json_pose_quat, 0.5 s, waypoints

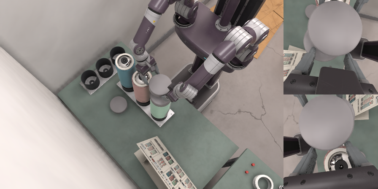R 454 -67 426, 0 41 -91, 100 0 0, 73. L 453 62 427, 0 -41 -91, -100 -1 0, 73. Base. Camera 827 299 1574, -22 -27 -94, -71 70 -4
{"right": {"position": [0.454, -0.067, 0.426], "rotation": [0.150, -0.692, -0.691, -0.148], "gripper": 0.073}, "left": {"position": [0.453, 0.062, 0.427], "rotation": [0.149, 0.695, -0.687, 0.151], "gripper": 0.073}, "base": [0.000, 0.000, 0.000]}

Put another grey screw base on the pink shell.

{"right": {"position": [0.453, -0.063, 0.426], "rotation": [0.156, -0.688, -0.692, -0.152], "gripper": 0.072}, "left": {"position": [0.453, 0.057, 0.426], "rotation": [0.153, 0.693, -0.687, 0.155], "gripper": 0.072}, "base": [0.006, -0.021, 0.000]}
